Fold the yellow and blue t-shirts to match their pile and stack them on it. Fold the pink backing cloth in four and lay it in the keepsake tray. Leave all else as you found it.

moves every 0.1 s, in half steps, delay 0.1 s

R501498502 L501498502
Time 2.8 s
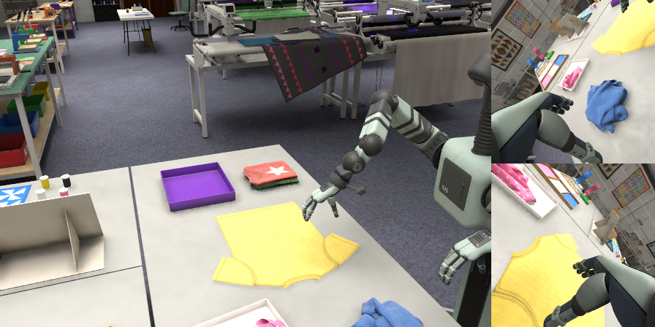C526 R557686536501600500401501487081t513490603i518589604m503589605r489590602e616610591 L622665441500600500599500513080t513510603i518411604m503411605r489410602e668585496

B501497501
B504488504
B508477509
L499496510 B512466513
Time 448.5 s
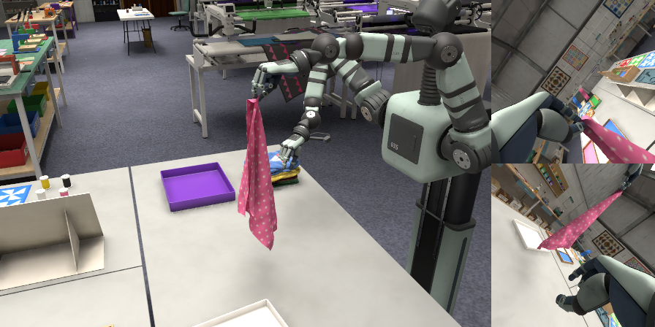C526 R533660577473591467441458431018t513518604i513561606m505536562r491533556e574572648 L507576510452586487584550522000t515467603i515456604m506462553r492464547e623553518

B485453486
B487459487
B489465489
B491472492
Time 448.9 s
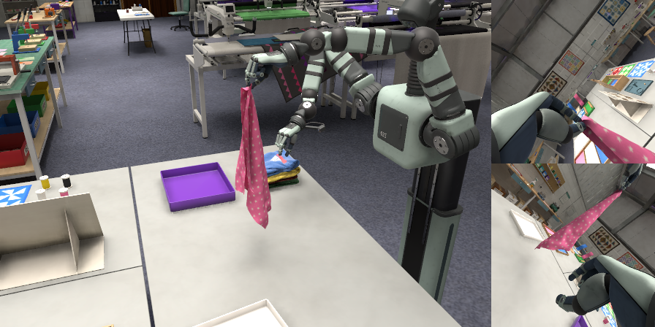C526 R532660604472591468438458434018t513518604i513561606m505536562r491533556e577571673 L503576538451587489585550518000t515467603i515456604m506462553r492464547e619553541

B493480494
B496488496
hold
hold
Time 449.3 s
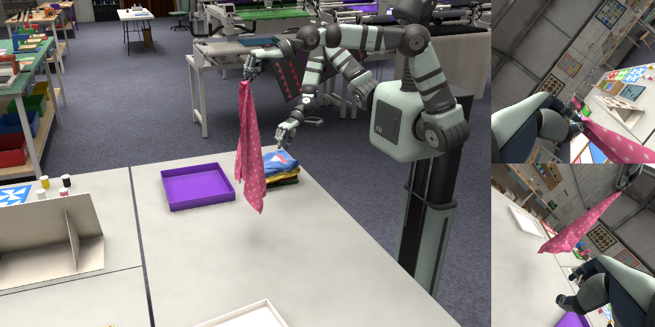C526 R533660617471591469437458435018t513518604i513561606m505536562r491533556e578571684 L502576551451586490585550516000t515467603i515456604m506462553r492464547e618553551

hold
hold
hold
hold
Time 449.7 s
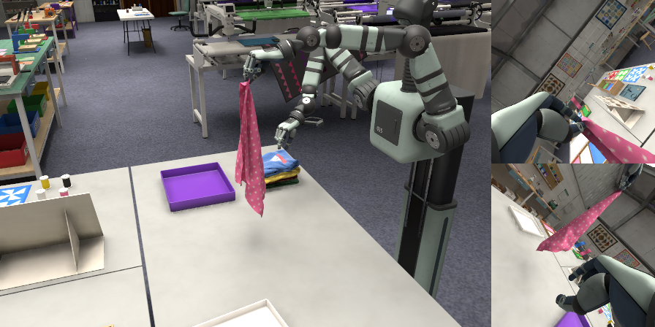C526 R533660616471591469437458435018t513518604i513561606m505536562r491533556e579572685 L502576549451587490585550517000t515467603i515456604m506462553r492464547e618553551

hold
hold
hold
hold
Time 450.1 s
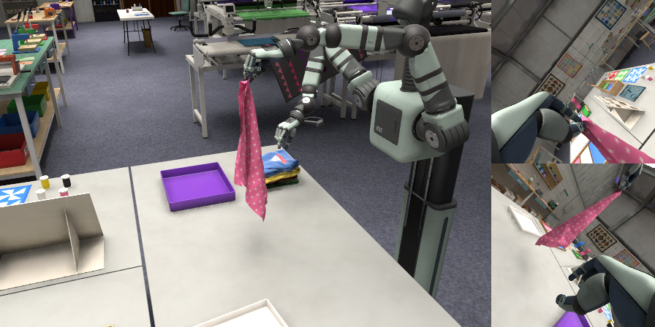C526 R533660617471591469437458435018t513518604i513561606m505536562r491533556e579572685 L502576551451586490585550516000t515467603i515456604m506462553r492464547e618553551

hold
hold
hold
hold
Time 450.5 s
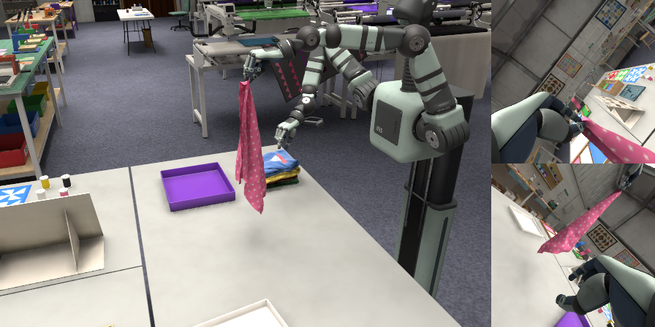C526 R533660616471591469437458435018t513518604i513561606m505536562r491533556e579572685 L502576551451587490585550516000t515467603i515456604m506462553r492464547e618553551

hold
hold
hold
hold
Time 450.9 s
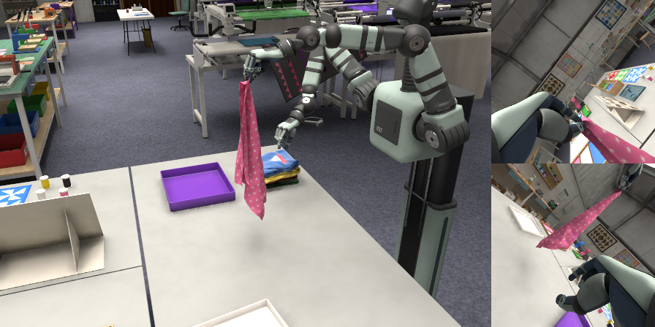C526 R533660616471591469437458435018t513518604i513561606m505536562r491533556e579572685 L502576550451586490585550516000t515467603i515456604m506462553r492464547e618553551

hold
hold
hold
hold
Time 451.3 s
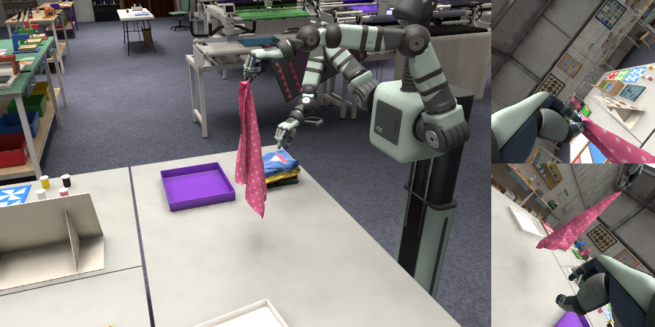C526 R533660616471591469437458435018t513518604i513561606m505536562r491533556e579572685 L502576551451586490585550516000t515467603i515456604m506462553r492464547e618553551

hold
hold
hold
hold
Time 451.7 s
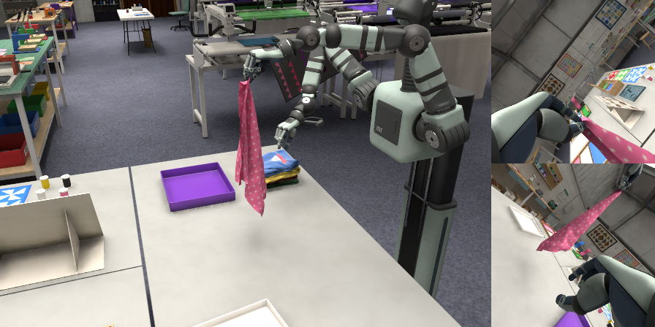C526 R533660616471591469437458435018t513518604i513561606m505536562r491533556e579572685 L502576551451587490585550516000t515467603i515456604m506462553r492464547e618553551

hold
hold
hold
hold
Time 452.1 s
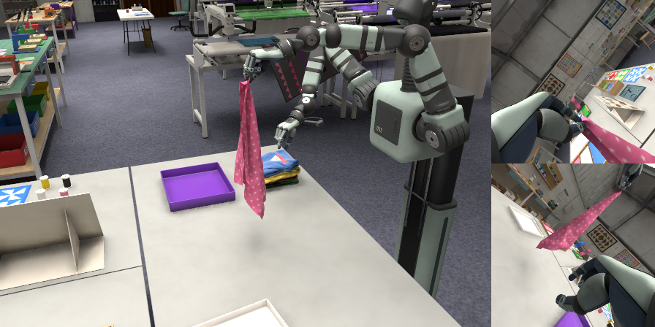C526 R533660616471591469437458435018t513518604i513561606m505536562r491533556e579572685 L502576551451587490585550516000t515467603i515456604m506462553r492464547e618553551

hold
hold
hold
hold
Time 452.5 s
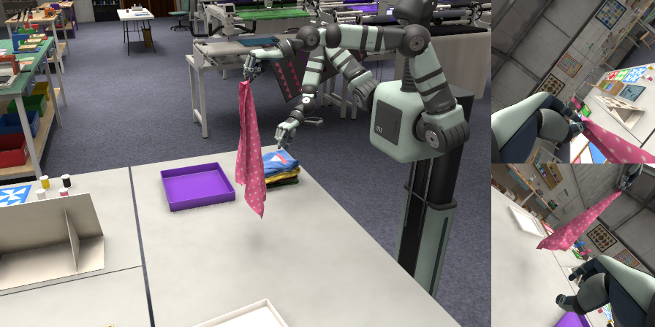C526 R533660616471591469437458435018t513518604i513561606m505536562r491533556e579572685 L502576551451586490585550516000t515467603i515456604m506462553r492464547e618553551

hold
hold
hold
hold
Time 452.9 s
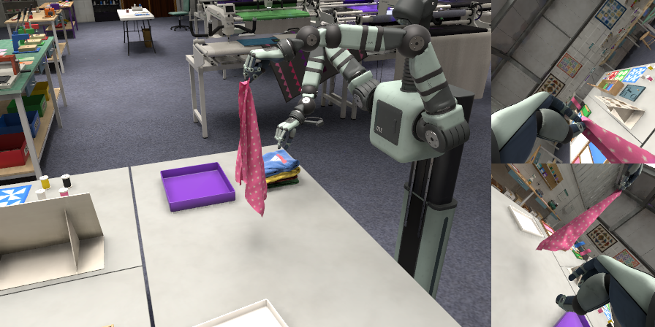C526 R533660616471591469437458435018t513518604i513561606m505536562r491533556e579572685 L502576551451586490585550516000t515467603i515456604m506462553r492464547e618553551

hold
hold
hold
hold
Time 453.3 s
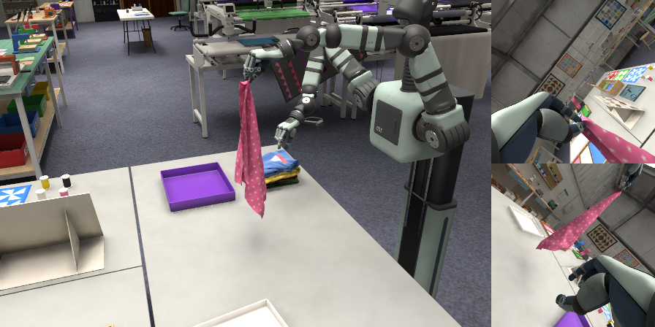C526 R533660616471591469437458435018t513518604i513561606m505536562r491533556e579572685 L502576551451586490585550516000t515467603i515456604m506462553r492464547e618553551

hold
hold
hold
hold
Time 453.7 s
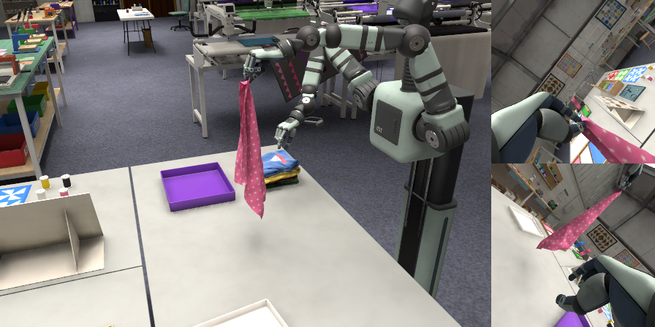C526 R533660616471591469437458435018t513518604i513561606m505536562r491533556e579572685 L502576551451586490585550516000t515467603i515456604m506462553r492464547e618553551

hold
hold
hold
hold
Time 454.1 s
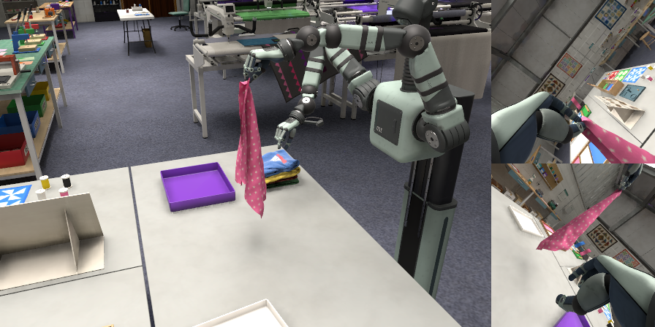C526 R533660616471591469437458435018t513518604i513561606m505536562r491533556e579572685 L502576551451586490585550516000t515467603i515456604m506462553r492464547e618553551

hold
hold
hold
hold
hold
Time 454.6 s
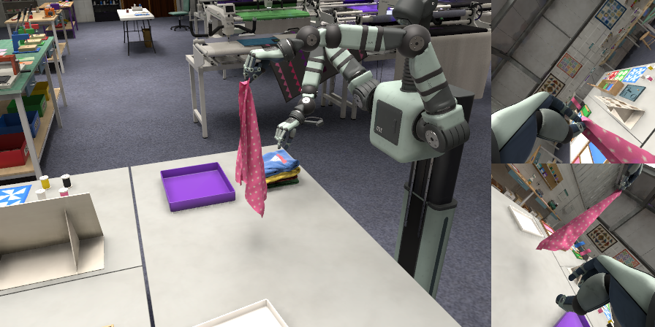C526 R533660616471591469437458435018t513518604i513561606m505536562r491533556e579572685 L502576551451586490585550516000t515467603i515456604m506462553r492464547e618553551

hold
hold
R486498483498498493500i500499500 L519498485501510498500
R468498467494496486500 L535498473499522498500
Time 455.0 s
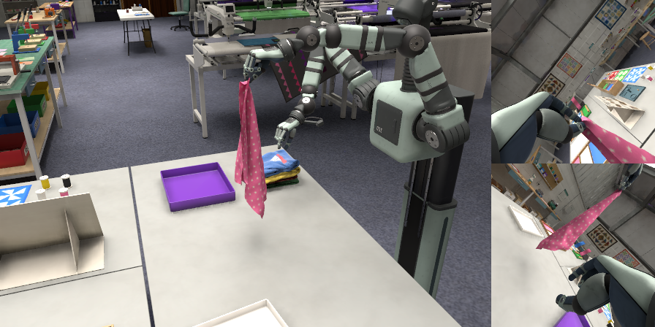C526 R533660616471591469437458435018t513518604i513561606m505536562r491533556e579572685 L502576551451586490585550516000t515467603i515456604m506462553r492464547e618553551

R463500457493494483500 L541498462499526498500
R465500458493494481500 L536500463501526496500
R465498464493494481500 L534498471501528496500
R466498469493494483500t500501500 L535498475499528498500t500489496
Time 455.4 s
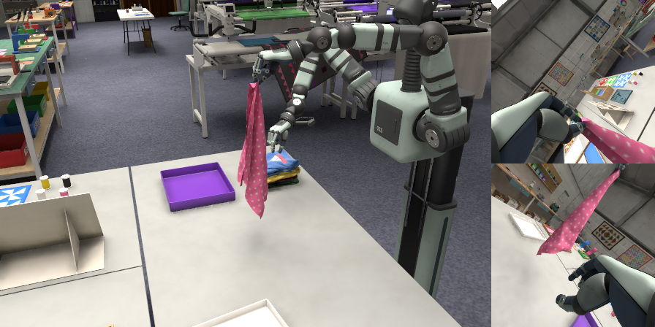C526 R525660608484592464435463434018t513518604i513560606m505536562r491533556e573571676 L509576544452588499588548501000t514467603i515456604m506462553r492464547e626550540

R470498470493496483500 L535498475499526498500
R472498468493496483500i500499500 L535496475499526496500
R473498467493494483500 L535496475499526496500
R473500467493494483500 L532498478499526496500i501509497
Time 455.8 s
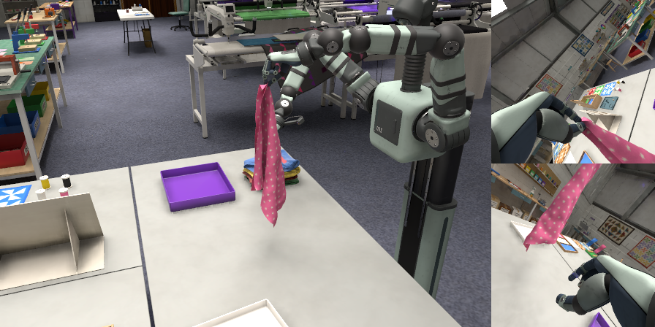C526 R518660601498591458432468433017t513519604i513560606m505536562r491533556e567573670 L516576539455589507587546482000t514467604i515456604m506462553r492464547e631550528

R475498467493494483500 L531500482501526496500
R476498470493494483500t500501500 L530500484501526496500i501509496
R479498473493496483500 L529500486499526496500t500487495i502509496
R482498476493496483500 L526500489499524496500
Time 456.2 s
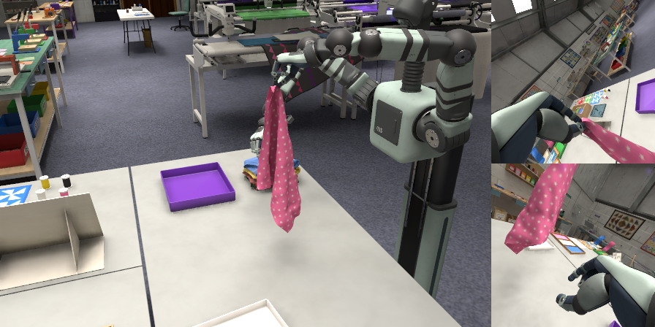C526 R512660594513588454432474432017t513519604i513560606m505536562r491533556e562578666 L522576535459590516583544465000t514468604i514457604m506462553r492464547e633553518

R490498486 L516500496501516498500
R499500496499500498500 Le490500505
R502498499499500498500i500499500 L506498502501502498500
R496498493496498493500 L514496502499510498500
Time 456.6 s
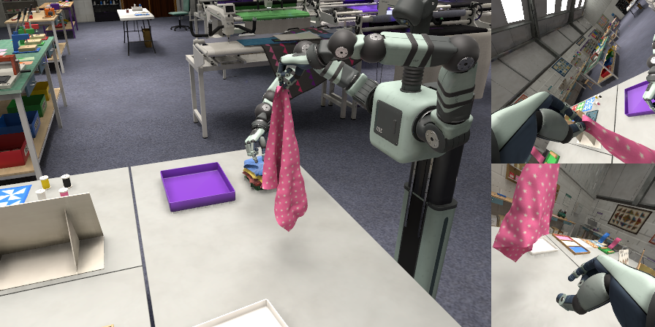C526 R510660590521585452431477431016t513520604i513560606m505536562r491533556e559581664 L525576534463591520579542456000t514467604i515456604m506462553r492464547e633554515

R489498482493496488500 L521500500499522498500
R489500476495494484500 L522502496501526498500
R489500474495494484500 L521500498501526498500
R491498476493496483500 L523498501498526499500
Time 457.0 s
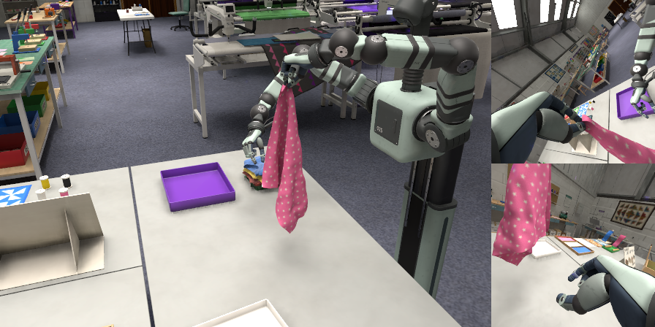C526 R508660587529581449431481430016t513520604i513559606m505536562r491533556e556586662 L529576534467591524573541445000t514467604i515456604m506462553r492464547e632556511

R494496479492496485500 L526498504498526499500
R496496480494494486500 L526498504500526500500
R494498479494494486500 L524498505500528500500
R494500479493496483500 L522500503501528498500
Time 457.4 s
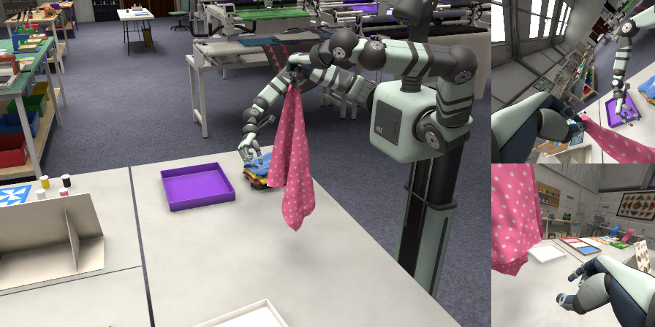C526 R507660581541574447432486428016t513520604i513559606m505536562r491533556e552592659 L534576535473592529561540431000t514467604i515456604m506462553r492464547e629560506

R494498479493496483500 L520500502501526498500
R494496479494496486500 L520498504498526499500
R495496482494496486500 L524498505498526499500
R497496482492494485500 L524500505500526500500
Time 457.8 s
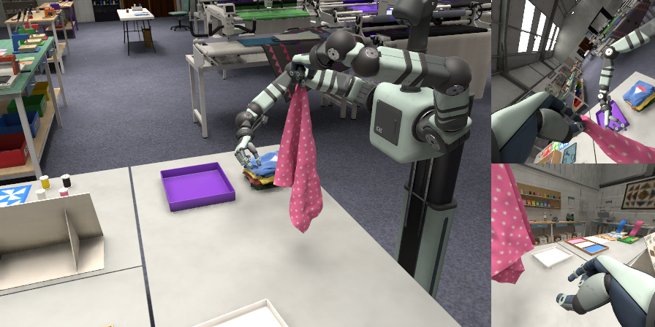C526 R505659576552566445433491426016t513520604i513559606m505536562r491533556e549600657 L537576535480592534546539420000t514467604i515456604m506462553r492464547e624566501

R499496483493494483500 L523500507500526500500
R499498483495496484500 L521500506498526499500
R499498483494496486500 L520500504498526499500
R501496484492496485500 L521500506500528500500
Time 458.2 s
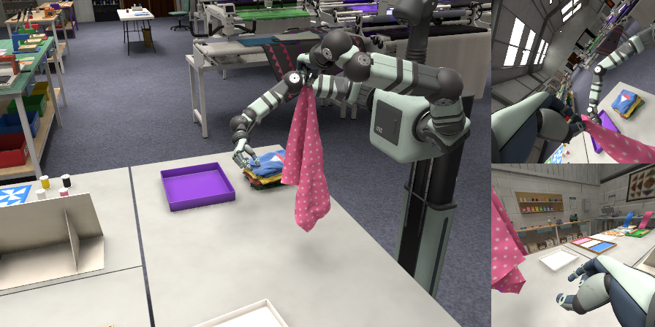C526 R504659572561556445435496424016t513520604i513559606m505536562r491533556e547609654 L542576536487592536529538412000t514467604i515456604m506462553r492464547e618572498

R502496486493496483500 L521500506501528498500
R504498487495496484500 L519502508499526498500
R505498489494496486500 L519502508498524499500
R504498493 L513500506500516500500
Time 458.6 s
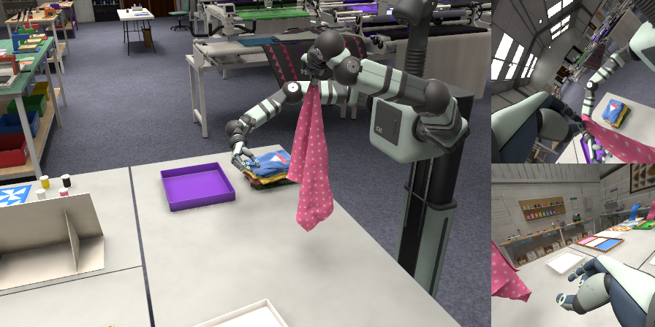C526 R504658568570546445438500422016t513520604i513559606m505536562r491533556e546618650 L546576537496593537511538408000t514467604i515456604m506462553r492464547e611578497

R504498499499498498500
hold
hold
hold
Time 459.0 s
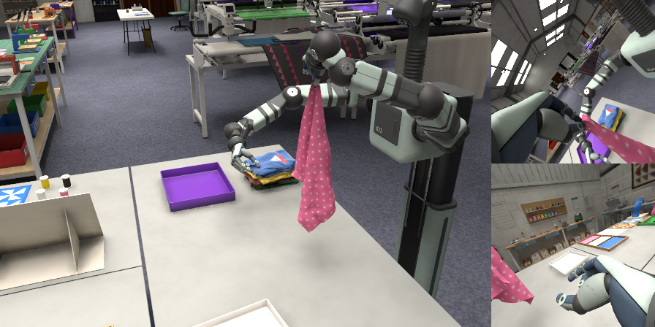C526 R504658568572542445439501421016t513520604i513559606m505536562r491533556e546621648 L547576538498593538505538408000t514467604i515456604m506462553r492464547e609580498

hold
L503502503
L503502503
L503500503
